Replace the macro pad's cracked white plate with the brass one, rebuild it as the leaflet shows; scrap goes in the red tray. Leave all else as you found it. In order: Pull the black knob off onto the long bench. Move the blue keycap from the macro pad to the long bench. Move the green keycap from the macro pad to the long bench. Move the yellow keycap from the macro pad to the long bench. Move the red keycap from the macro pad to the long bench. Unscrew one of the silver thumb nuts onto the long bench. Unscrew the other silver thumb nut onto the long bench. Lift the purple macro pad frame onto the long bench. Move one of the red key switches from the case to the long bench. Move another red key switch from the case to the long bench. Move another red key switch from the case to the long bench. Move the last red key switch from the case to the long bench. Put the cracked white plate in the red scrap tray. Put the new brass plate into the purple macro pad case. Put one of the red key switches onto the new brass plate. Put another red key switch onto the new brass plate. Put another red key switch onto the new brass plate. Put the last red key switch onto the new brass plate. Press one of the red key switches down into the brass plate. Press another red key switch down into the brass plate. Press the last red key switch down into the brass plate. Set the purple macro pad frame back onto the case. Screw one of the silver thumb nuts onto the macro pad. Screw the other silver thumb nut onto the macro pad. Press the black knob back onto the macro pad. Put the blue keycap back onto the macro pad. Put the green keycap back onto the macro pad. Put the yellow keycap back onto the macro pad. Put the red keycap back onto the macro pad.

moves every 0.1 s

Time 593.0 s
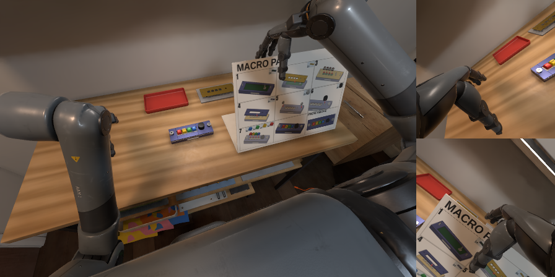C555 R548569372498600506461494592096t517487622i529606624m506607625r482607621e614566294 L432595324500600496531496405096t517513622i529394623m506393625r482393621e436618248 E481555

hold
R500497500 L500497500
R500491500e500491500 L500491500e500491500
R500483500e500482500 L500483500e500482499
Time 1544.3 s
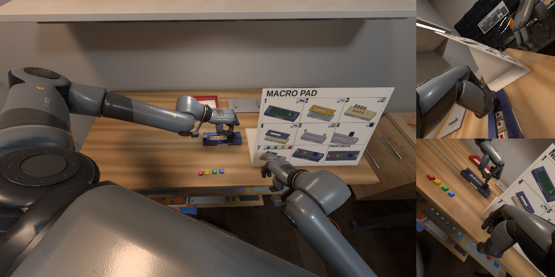C556 R554636304500600501478499597031t517523623i526571625m506571625r487540567e598605203 L526634353537593506407537492000t535452585i523464619m506456575r487460567e410559324 E522556

L500504500
L500506500
L500507500
L500509500i501486506
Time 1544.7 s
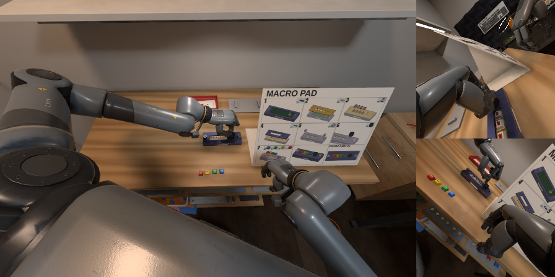C556 R554636304500600501478499597031t517523623i526571625m506571625r487540567e598605203 L526635353537593506408537492000t535452585i523465619m506456575r487460567e411560324 E522556

Li501484507
Li501483507
L499509500i501482507
Lt491503496i502480508
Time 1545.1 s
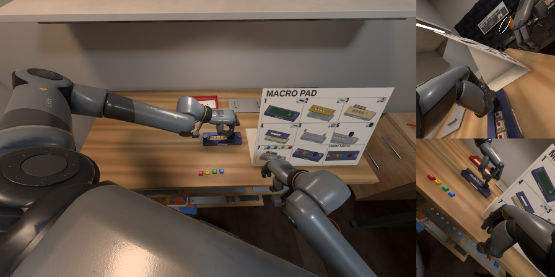C556 R554637304500600501478499597031t517523623i526571625m506571625r487540567e598605203 L526635353537593506408538492000t535451586i522465618m506456575r487460567e411560325 E522556

Li502479508
L498509500t491504496
Li502476508
L501508500i502476508
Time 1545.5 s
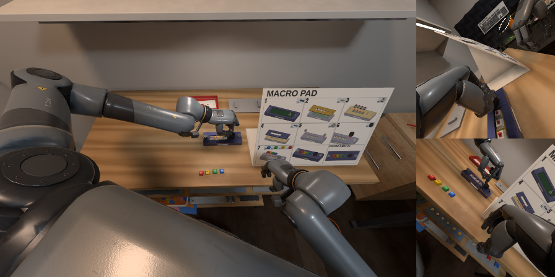C556 R554636304500600501478499597031t517523623i526571625m506571625r487540567e598605203 L526635353537593506408537492000t535451586i523463620m506456575r487460567e411559325 E522556

Li502475508
Lt491504497i502474508
Lt491503496i502473509
Lt491504497i502471509
L500499501t491504496
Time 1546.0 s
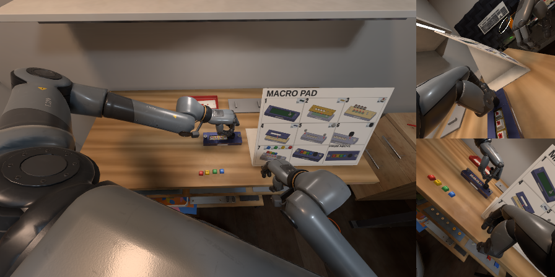C556 R554636304500600501478499597031t517523623i526571625m506571625r487540567e598605203 L526635353537593506408537492000t535450586i523463619m506456575r487460567e411559325 E522556

L498497500t491504495i503469509
L494494500i502475507
L481492500t491504496i501489504
L471491500t491505495i501493503
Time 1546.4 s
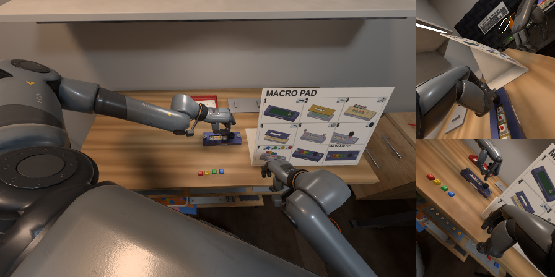C556 R554636303500600501478499597031t517523623i526571625m506571625r487540567e598605202 L521633353536593506407537492000t535450587i523458622m506456575r487460567e408554323 E522556

R499500500 L468493500t491504495i501493503
L469496500t491504496i501492503
L469498500t491503495i501491504
L468498500t491504496
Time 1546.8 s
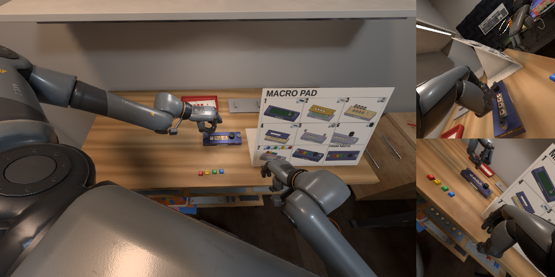C556 R554637304500600501478499597031t517523623i526571625m506571625r487540567e598605203 L506631353537593506407537491000t535451587i523464619m506456575r487460567e403544319 E522556

L468498499t491503496i501490505
L469500499t491503495i501490505
L469502501
L469504503t491503496
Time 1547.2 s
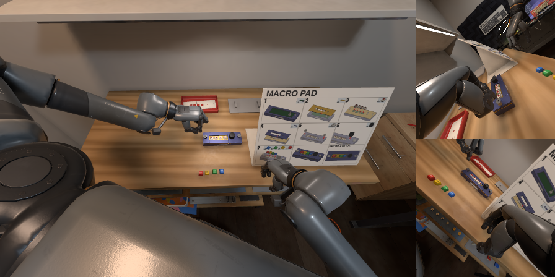C556 R554636304500600501478499597031t517523623i526571625m506571625r487540567e598605203 L493631353537593506408537492000t534452586i523463619m506456575r487460567e399538314 E522556

L469506503
L470506502
R500500499 L469506502
L471506502
